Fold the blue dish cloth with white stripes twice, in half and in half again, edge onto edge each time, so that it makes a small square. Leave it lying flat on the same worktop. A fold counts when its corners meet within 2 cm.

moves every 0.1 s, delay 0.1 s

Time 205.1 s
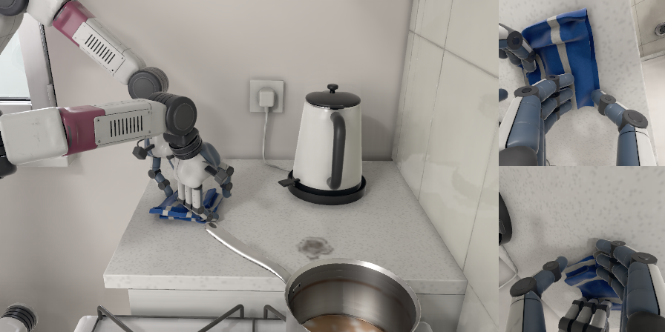C525 R481620465531591529434542438040t500470645i523528646m500528647r477528646e406561394 L458622482519598489415522548025t500523645i523480646m500480647r477479646e384519500

L501503499502503504500
Rr500501501 L501503499502503504500
L501503499503503504500t500501500
L500503499503502504500
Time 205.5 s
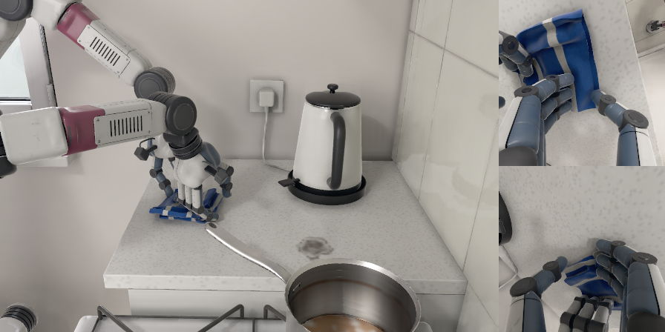C525 R481620465531591529434542438040t500470645i523528646m500528647r477528647e406561394 L459622482513599492416515552025t500522645i523480646m500480647r477479646e386521499

Rm500500499 L500503499503502505500
L501503500502502504500t500501501
Rr500501500 L501503500502501503500
R500499500m500501500
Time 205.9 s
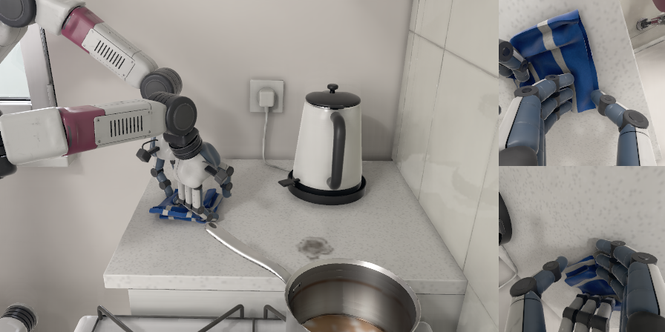C525 R481620465531591529434542438040t500470645i523528646m500528646r477528647e406561394 L459623482507600495417508555025t500522644i523480646m500480647r477479646e388524497

R500498498501500501500 L501502500501500502500
R499496497501501502500
R499494496501502503500r500500499
R498492495501502503500 Lr500500501
